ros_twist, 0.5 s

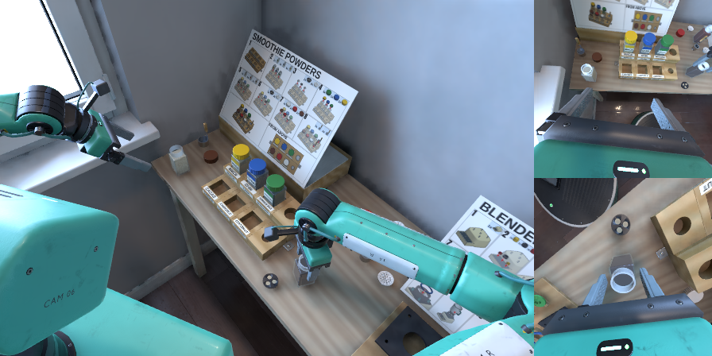R 464 -182 879, 0 0 -100, 80 60 0, 61. L 490 261 1067, 50 -37 -79, -60 -80 0, 110. Base. Camera 64 -219 1624, 62 22 -75, 36 -93 2

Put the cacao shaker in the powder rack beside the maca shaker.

right_twist: {linear: {x: 0.000, y: 0.000, z: -0.040}, angular: {x: 0.00, y: 0.00, z: 0.00}}
right_gripper: {position: 0.061}
left_twist: {linear: {x: 0.000, y: 0.000, z: 0.000}, angular: {x: 0.00, y: 0.00, z: 0.00}}
left_gripper: {position: 0.110}
cmd_vel: {linear: {x: 0.000, y: 0.000}, angular: {z: 0.000}}
